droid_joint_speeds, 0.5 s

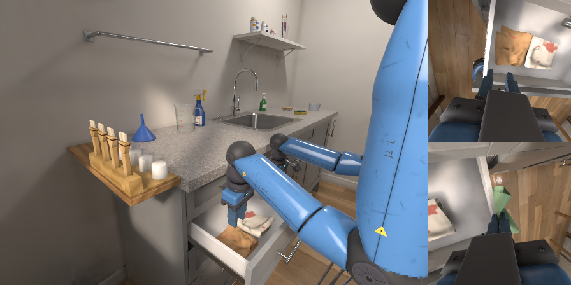R joints -4 -4 102 -18 -96 0, 418 -262 742, 5 -30 -95, 2 -95 30, 6. L joints -13 -11 119 5 -101 15, 373 126 790, 9 -11 -99, 1 -99 11, 29. Torso joints 649. Base. Camera 78 554 1199, 64 -70 -31, -73 -68 1

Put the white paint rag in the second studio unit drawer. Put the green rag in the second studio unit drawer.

[-0.45, 0.10, -0.37, -0.28, 0.03, 0.49, 0.95, 0.14, -0.12, 0.19, -0.12, -0.05, -0.17, 0.66, 0.000, 0.000, 0.000, 0.000]
